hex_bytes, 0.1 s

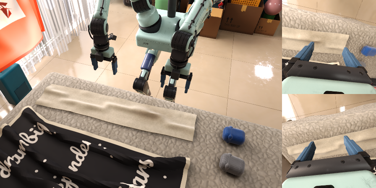R -174 671 815, 0 100 0, 94 0 -33, 94. L 147 641 662, 0 100 0, 94 0 -33, 94. Camera 1380, 0 72 69, 100 0 0

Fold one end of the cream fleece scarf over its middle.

806807870800800800000800800800800800800000
